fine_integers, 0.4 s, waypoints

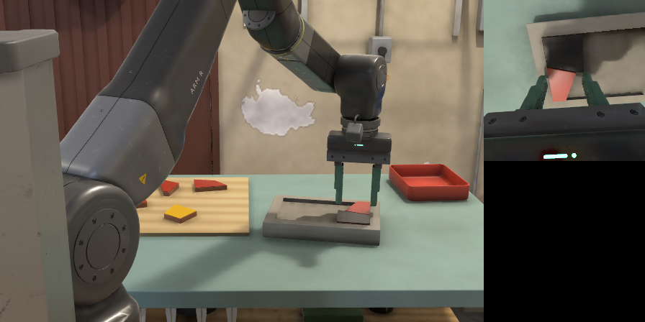R 561 -390 59, 0 0 -100, 20 98 0, 52. Base. Camera -498 -186 436, 96 1 -28, 0 -100 -1
56131,-38977,5898,3177,31227,55,5174,0,0,0

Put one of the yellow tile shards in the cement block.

63133,-24989,7272,3520,31230,18,5674,11,3,-1
